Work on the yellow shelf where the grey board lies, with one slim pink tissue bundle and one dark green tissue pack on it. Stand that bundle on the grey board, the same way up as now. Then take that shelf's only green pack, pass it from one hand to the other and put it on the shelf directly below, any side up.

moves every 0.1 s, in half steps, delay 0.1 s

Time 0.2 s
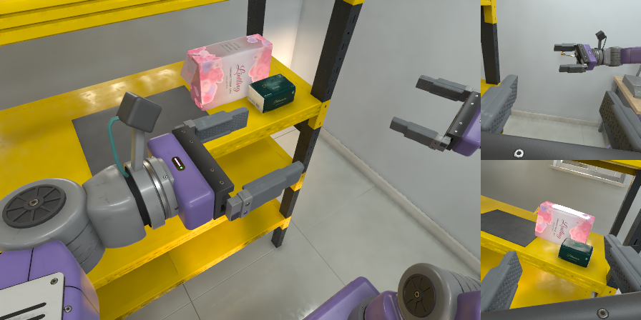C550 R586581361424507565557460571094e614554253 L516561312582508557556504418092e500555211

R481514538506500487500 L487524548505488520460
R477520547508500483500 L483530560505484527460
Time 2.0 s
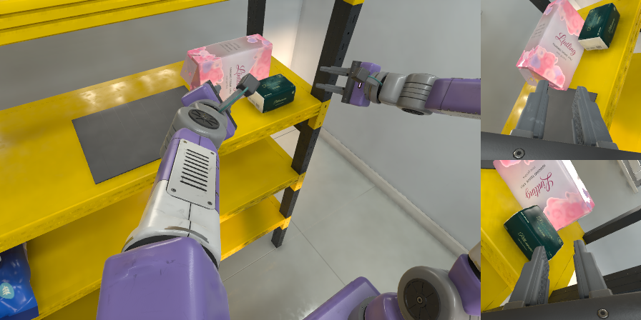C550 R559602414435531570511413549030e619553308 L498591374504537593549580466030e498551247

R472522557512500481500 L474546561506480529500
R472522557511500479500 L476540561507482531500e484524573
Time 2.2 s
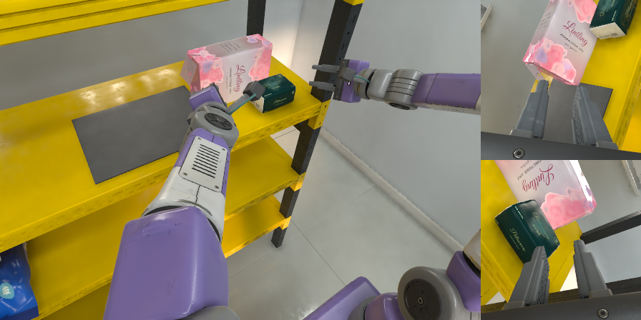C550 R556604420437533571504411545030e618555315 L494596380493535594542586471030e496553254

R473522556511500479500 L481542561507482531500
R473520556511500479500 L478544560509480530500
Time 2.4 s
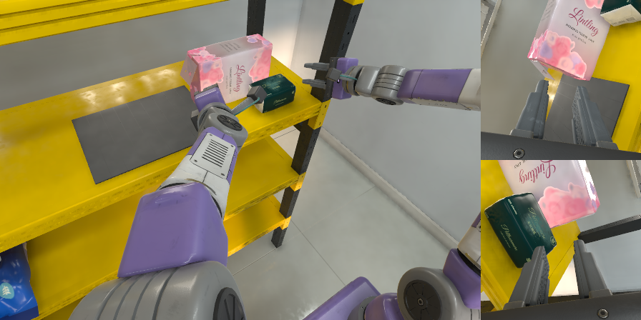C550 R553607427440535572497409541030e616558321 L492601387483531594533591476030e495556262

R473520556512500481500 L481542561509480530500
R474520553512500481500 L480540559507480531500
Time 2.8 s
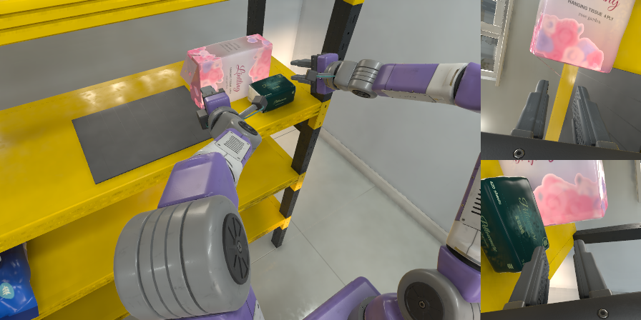C550 R547612438445537575484407534030e611563332 L488610400465520591515598484030e497564280

R490508525505500492500 L488522531504490514500
R496502509502500496500 L495508510501496506500
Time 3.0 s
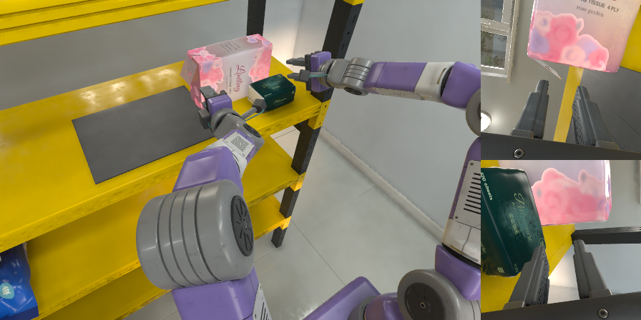C550 R545613441446538575480407532030e609565334 L487613404460516590509599486030e498568286

hold
hold
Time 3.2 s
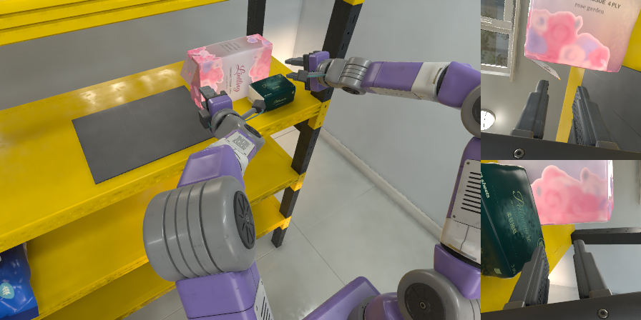C550 R545612441446537575480407532030e609565334 L486612404460515590508599487030e498568286

R499500503 L497502502
R499504522 L475504513
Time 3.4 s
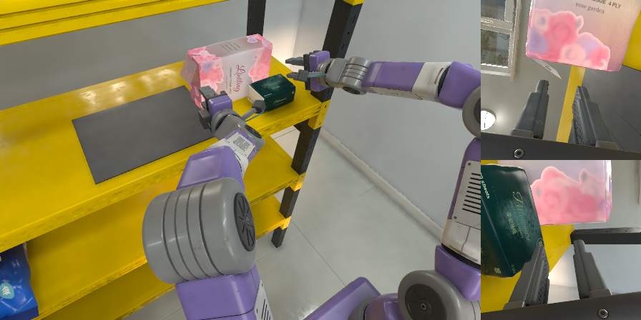C550 R545612441446537575480407531030e609565334 L486612404460515590508599487030e498568286

R498506543 L449508524
R495508561 L430510538
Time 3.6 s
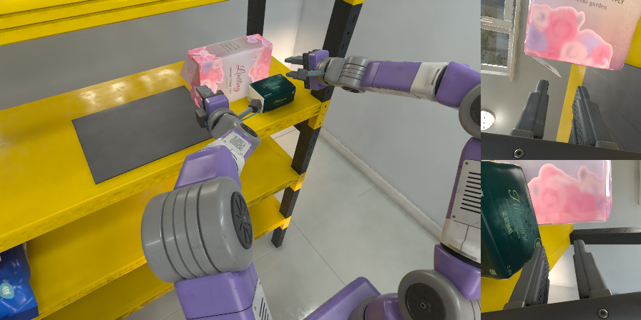C550 R546613446446537576480407531030e608568338 L481613406460515590508599487030e496570287

R487508571 L426514552
R474510572 L435514563
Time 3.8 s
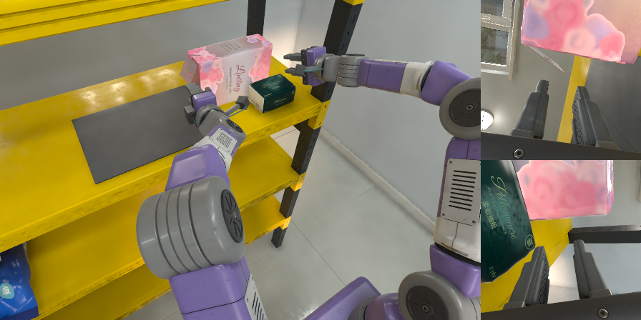C550 R544614453446538575480407532030e601571342 L473614412460516590509599487030e494574291

R466512567 L452514567
R464508557 L476508557
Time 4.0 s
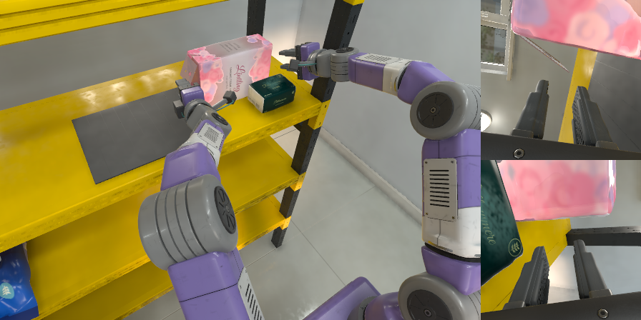C550 R540615461446538575479407532030e594577347 L467616419460516590509599487030e494581296

R467506546 L495504543
R470504523 L515500528
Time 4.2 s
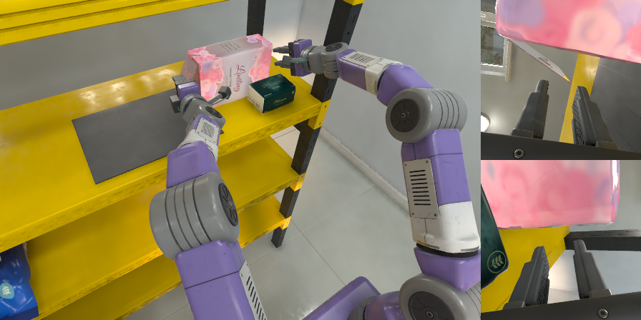C550 R537616466446538575479407532030e588582350 L466617424460516590509599487030e495585300

R473502505 L525500522
R476498496 L529500520
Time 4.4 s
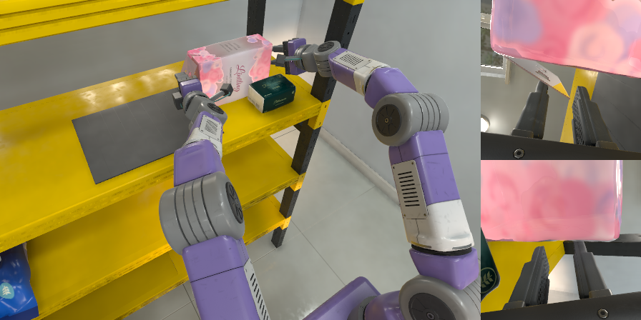C550 R534617467446538575480407532030e585584351 L469617427460516590509599487030e497586302

R475500490 L530498519
R478500487 L528500518
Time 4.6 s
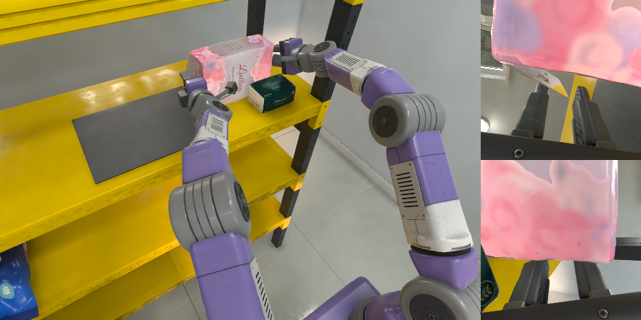C550 R531616466446538576480407532030e584583351 L471617429459516590509599487030e500588304

R478500487 L529498517
R479494489 L522494513
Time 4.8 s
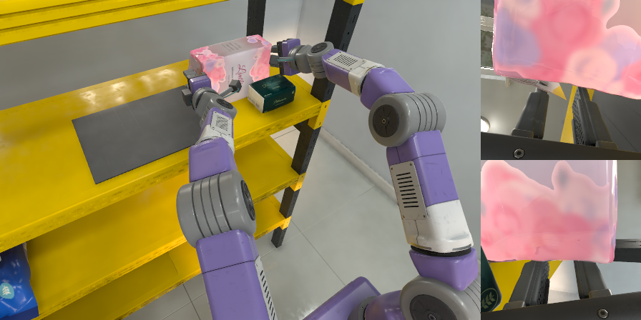C550 R530616465447537576480407532030e584583350 L474617430459516590509599487030e502589305

R484488493 L514486508
R488480496 L511480503
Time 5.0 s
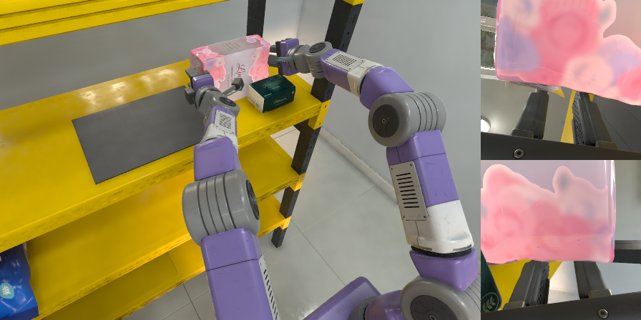C550 R530615465447537576480407532030e583582349 L474615431459515590509599487030e502589305

R490476495 L511476503
R489474493 L511474503
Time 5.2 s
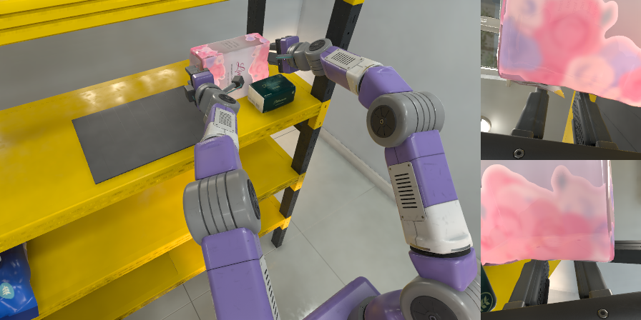C550 R529613465447538576480407532030e582582349 L474613431458516590509599487030e503588305

R491476494 L511478503
R490486495 L511486503
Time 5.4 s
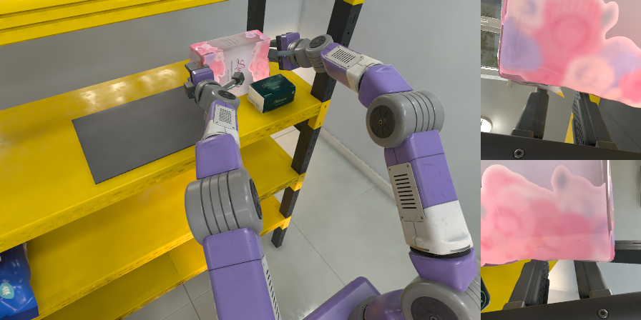C550 R530611465447538576480407532031e581581348 L474611431458516590509599487030e503587305

R490492495499498503497
R490496495499498503509
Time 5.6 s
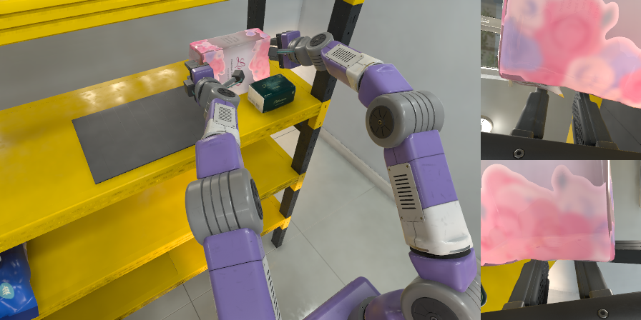C550 R529610465447538576480407532031e581581348 L474610431458516590509599487030e503587304

R490496495
hold
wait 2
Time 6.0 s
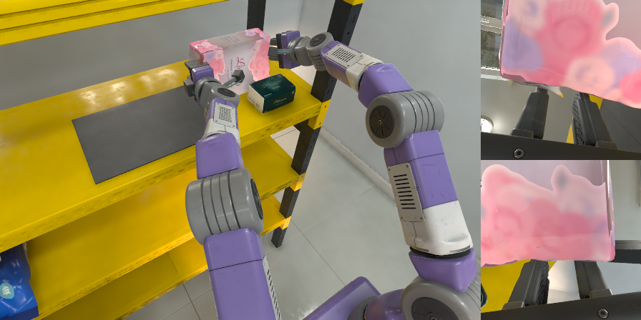C550 R529610465447538576480407532030e581581348 L474610431458516590509599487030e503587305

hold
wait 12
R466496479 L486500485
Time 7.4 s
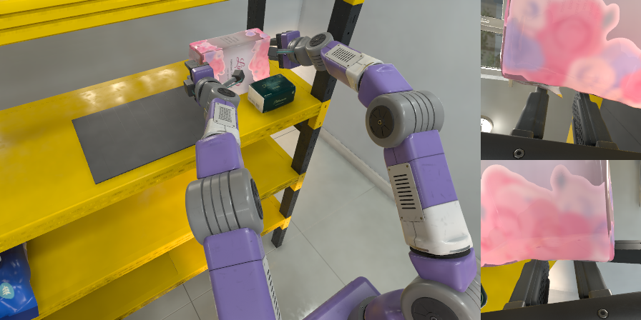C550 R529610465447538576480407532030e581581348 L474610431458516590509599487030e503587305

R438496460 L459500467
R415496442 L435498451
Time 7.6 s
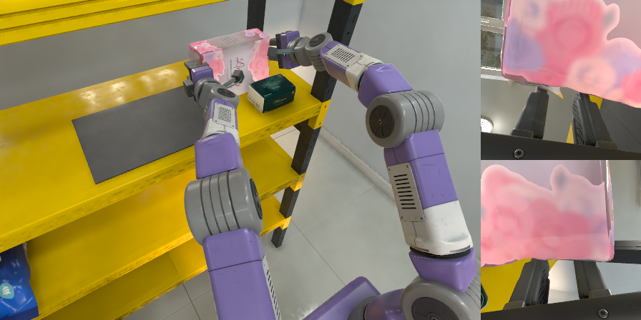C550 R526611463447538576480407532030e579579346 L471610428458516590508599487030e500585302

R405494436 L425498445
R403496433 L422498442
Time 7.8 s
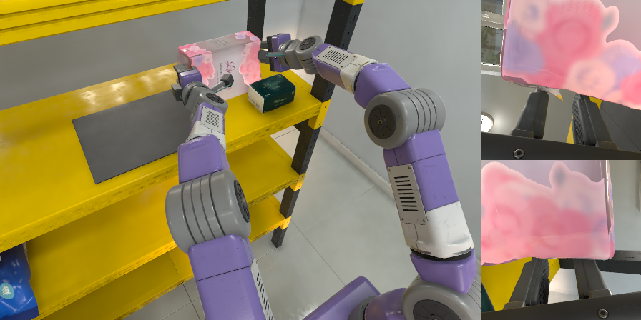C550 R518610457447538576480407532030e576576343 L462610423458515590509599487030e493582297

R403498433 L422498442
R403498433 L422498442
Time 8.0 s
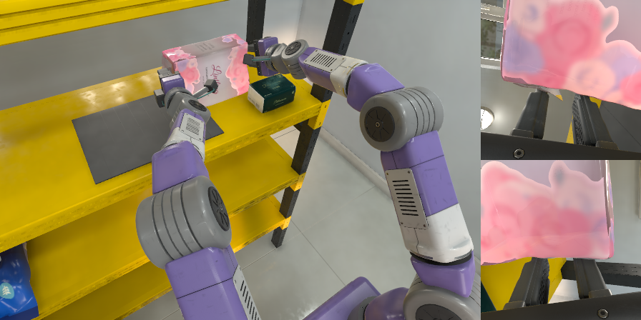C550 R508610451447538576480407532030e571574339 L453610416458515590509599487030e486580291

R400498432 L421498443
R400496432 L421500443
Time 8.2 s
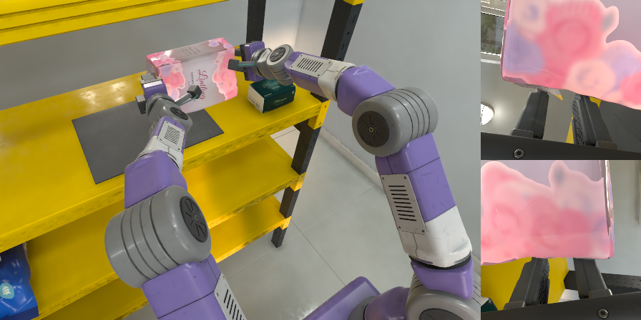C550 R499610444447538576480407532030e564573334 L444610410458516590509599487030e480579285

R402496431 L421498443
R403498433 L423498444
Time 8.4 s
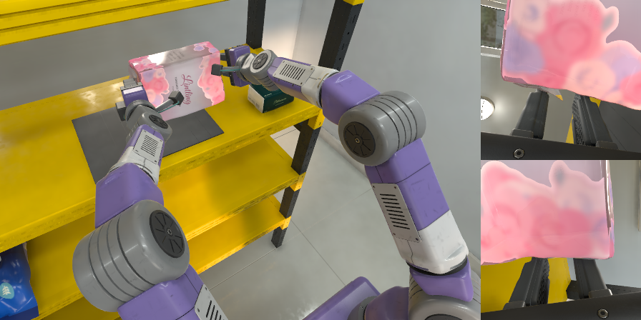C550 R489610438447538576480407532030e557574328 L434611403458516590509599487030e474580279

R410498437 L430500447
R428504450 L447506460
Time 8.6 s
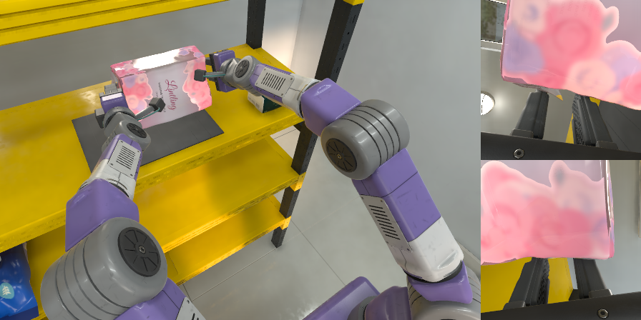C550 R480611431447538576480407532030e549576323 L425611397458516590509599487030e469581274

R448512464 L468512475
R471522480 L490524492
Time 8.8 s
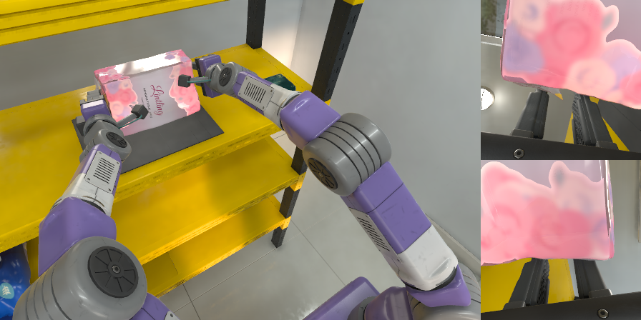C550 R474612427447538576480407532030e544578320 L419612392458516590509599487030e466583271

R487526489 L502528499
R495518496 L502518499
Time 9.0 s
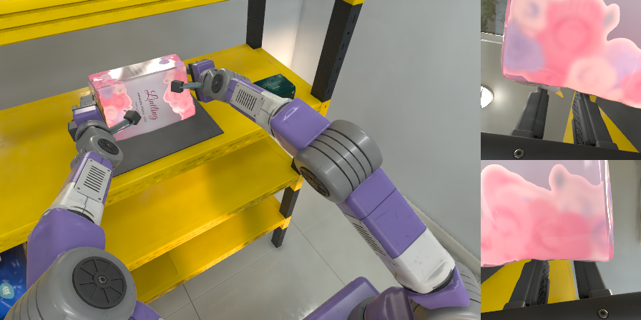C550 R472614426447538576480407532030e544578320 L417614391458516590509599487030e464585270

R502506499 L495506496
R509502504 L482502490
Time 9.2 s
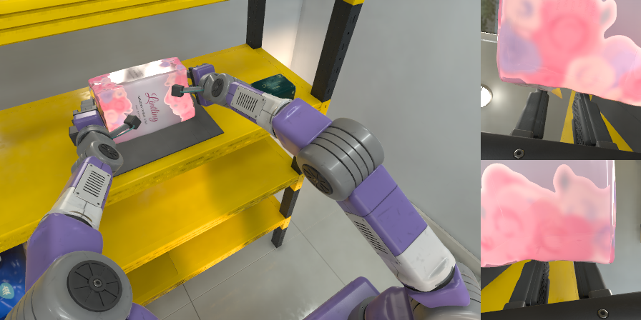C550 R473616426447537576481407532030e546578321 L416616390458515590509599487030e463586269

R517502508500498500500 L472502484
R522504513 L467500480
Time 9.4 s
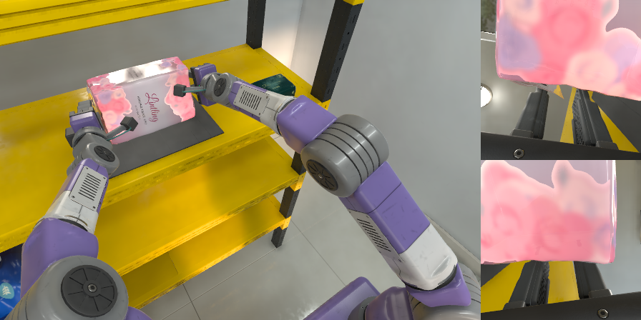C550 R474616426446537576480407532030e549576323 L413616389459516590509599487030e461587268

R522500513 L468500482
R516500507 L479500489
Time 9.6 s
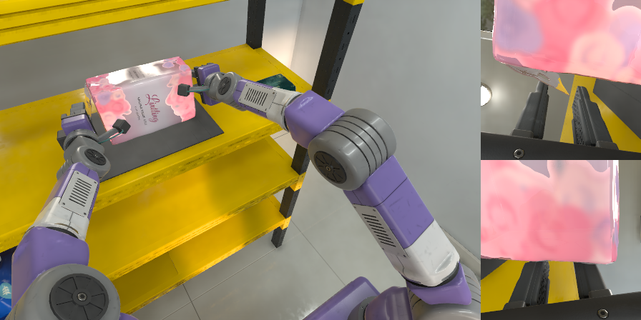C550 R476616428446537576480407532030e551575325 L410616387460516590509599487030e459589266

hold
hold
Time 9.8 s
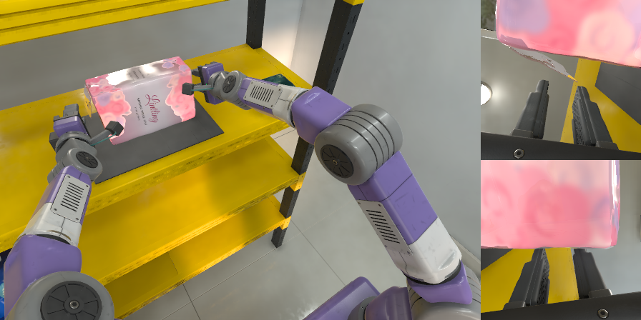C550 R478616428446537576480407532030e552575326 L408616386460516590509599487030e459589265

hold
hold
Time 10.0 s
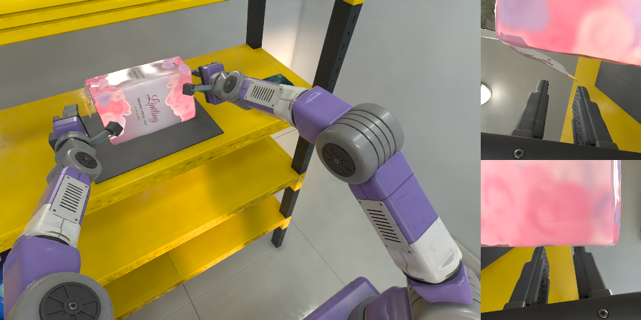C550 R478616428446537576480407532030e552575326 L408616386460516590509599487030e459589265

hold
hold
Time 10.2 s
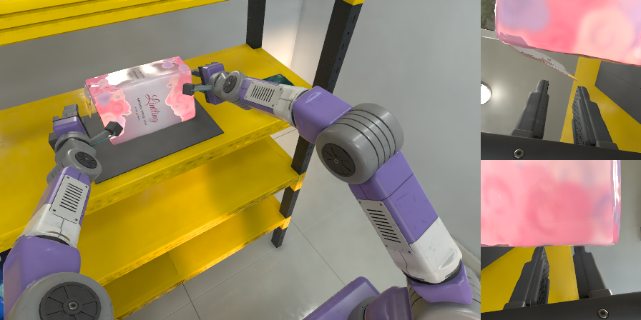C550 R478616428446537576480407532030e552575326 L408616386460516590509599487030e459589265

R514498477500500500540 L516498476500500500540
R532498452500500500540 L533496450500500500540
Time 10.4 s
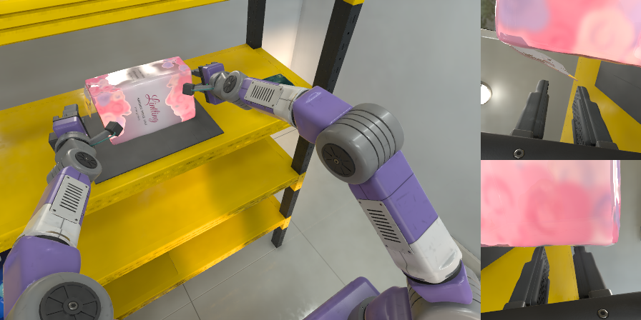C550 R478616427446537576480407532030e555573325 L409616385460516590509599487030e459588263

R548494429500500500540 L547492427500500500540
R554494420499500498540 L555492417500500500540
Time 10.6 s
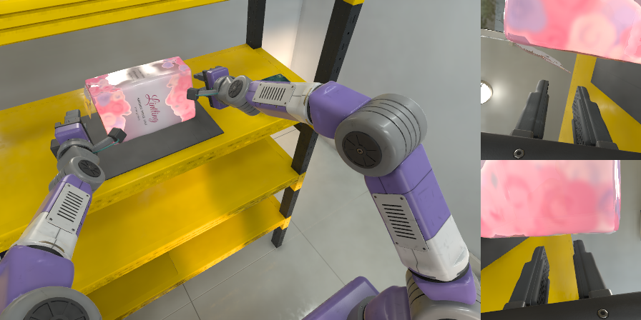C550 R484615419446537576481407532037e563566324 L414615377460516590509599487038e460582256

R561496430493498497540 L563498422499504498540
R570498453487496494540 L572502433498512497540
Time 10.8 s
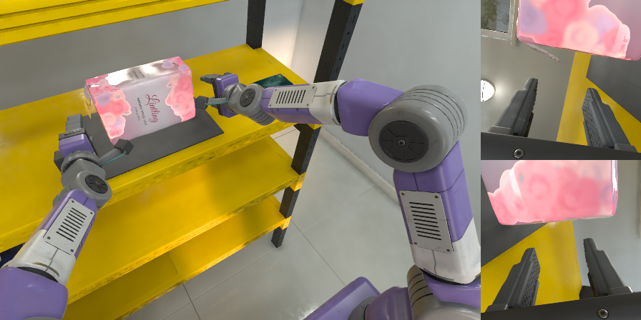C550 R490614411446539575480408533066e571560320 L421615368460516590509599487067e462577248

R578498490479494492528 L589504453494520494527
R583498522470494490500 L602504468492528491500
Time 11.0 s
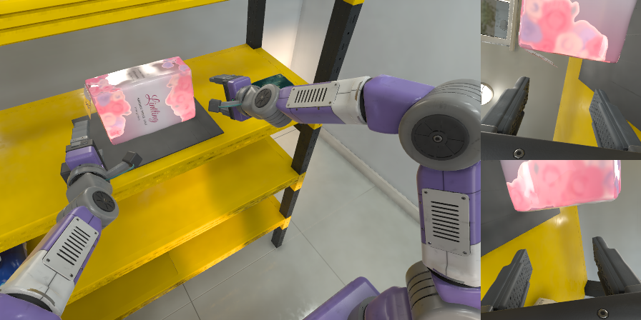C550 R498614409446545571476411539077e577557317 L430615362467518593510598484080e464573241

R585496535468494489500 L608506477491532489500
R582494534468492486500e494502501 L608508477491534489500
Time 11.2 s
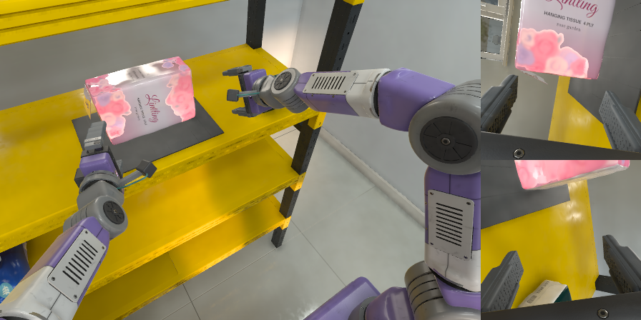C550 R508614413446555563472417549094e575556315 L442616359479522595512597480094e465572236

R586496537468492486500e504510526 L607506475491534489500
R592502543468494486500 L607506475491532489500
